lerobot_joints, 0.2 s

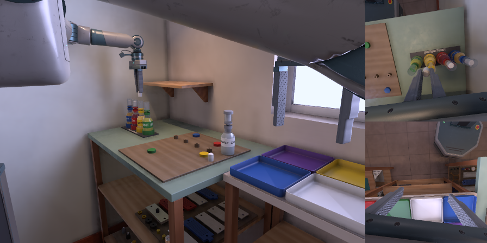R joints 55 51 -47 114 -105 111 -128, 541 -324 252, 0 0 -100, 0 100 0, 128. L joints 98 86 -104 89 91 -83 16, 473 674 252, 0 -1 -100, -21 98 -1, 20. Torso joints 834. Base. Camera 133 -619 374, 41 88 -23, 90 -43 -3
{"right_j1.pos": 54.7, "right_j2.pos": 51.0, "right_j3.pos": -47.2, "right_j4.pos": 114.2, "right_j5.pos": -104.9, "right_j6.pos": 110.6, "right_j7.pos": -127.7, "right_grip.pos": 100, "left_j1.pos": 97.8, "left_j2.pos": 85.8, "left_j3.pos": -104.2, "left_j4.pos": 89.5, "left_j5.pos": 91.3, "left_j6.pos": -83.4, "left_j7.pos": 15.6, "left_grip.pos": 16, "t1.pos": 834.3, "forward.pos": 0.0, "left.pos": 0.0, "turn_left.pos": 0.0}

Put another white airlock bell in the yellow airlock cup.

{"right_j1.pos": 54.7, "right_j2.pos": 51.0, "right_j3.pos": -47.2, "right_j4.pos": 114.2, "right_j5.pos": -104.9, "right_j6.pos": 110.6, "right_j7.pos": -127.7, "right_grip.pos": 100, "left_j1.pos": 95.6, "left_j2.pos": 84.6, "left_j3.pos": -104.8, "left_j4.pos": 85.3, "left_j5.pos": 91.2, "left_j6.pos": -80.7, "left_j7.pos": 12.6, "left_grip.pos": 14, "t1.pos": 834.3, "forward.pos": 0.0, "left.pos": 0.0, "turn_left.pos": 0.0}
